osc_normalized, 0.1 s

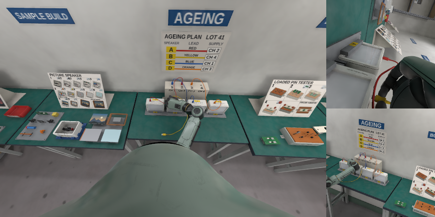R 663 -75 914, 92 12 -37, -8 99 12, 0, tips 21 42 129, 25 68 132, 8 54 76, -14 51 67. Base. Camera 103 -1 1575, 58 -1 -81, -2 -100 0

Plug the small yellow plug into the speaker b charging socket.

[-0.002, -0.002, 0.006, 0.003, 0.002, -0.029, 0.99, 0.000, 0.000, 0.000, 0.000, 0.000, 0.000, 0.000, 0.000, 0.000, 0.000, 0.000, 0.000, 0.000, 0.000, 0.000]
